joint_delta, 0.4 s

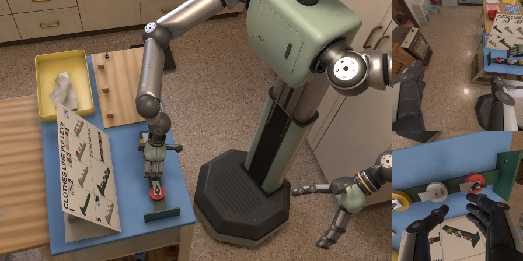R joints 62 17 -79 78 -75 -34 78, 569 -29 115, 19 7 -98, 44 89 15, 33, tips 0 -26 145, 23 25 146, 0 25 147, -23 25 147. L joints 50 139 -61 138 -18 14 -173, 393 476 466, 72 -15 -68, -27 -96 -7, 126, tips 0 76 145, 23 -74 147, 0 -74 147, -23 -74 147. Torso joints 943. Base. Camera 912 602 1431, -36 -43 -83, -82 56 7

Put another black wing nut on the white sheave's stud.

R430704498754598395499506t500497500i500503500m500503500r500503500 L499498499498500500499500 B500500500
